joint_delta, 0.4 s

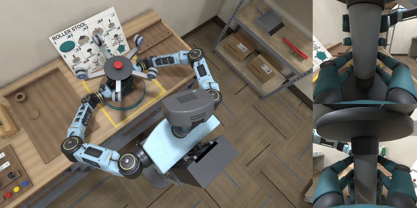R joints 81 39 -112 81 35 61 135, 507 -4 957, 0 97 24, 100 0 0, 45, tips 18 -29 130, 19 32 131, -19 31 131, -19 -29 131. L joints 72 40 -102 79 12 51 147, 508 3 890, 0 -100 0, -100 0 0, 45, tips 19 30 130, 19 -31 131, -19 -31 131, -19 31 131. Torso joints 611. Base. Camera 36 217 1861, 22 -29 -93, -63 -77 9

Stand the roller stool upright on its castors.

R533530507553501471515485t500523493i500466487m500466487r500533487 L531531503557498474521485t500478494i500535487m500535487r500466487 T501 B500500500
